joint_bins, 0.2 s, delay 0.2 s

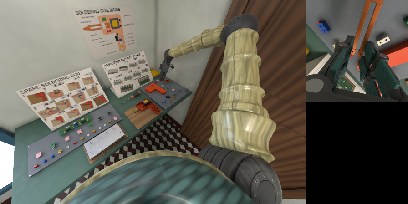R joints 125 44 21 79 -39 -51 -58, 851 -496 883, 11 18 -98, -86 51 0, 22. Torso joints 606. Base. Head -27 47. Camera 122 -37 1454, 61 -30 -73, -45 -89 0

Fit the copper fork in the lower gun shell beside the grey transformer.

134 125 129 149 120 133 130 29 129 128 128 128 128 128
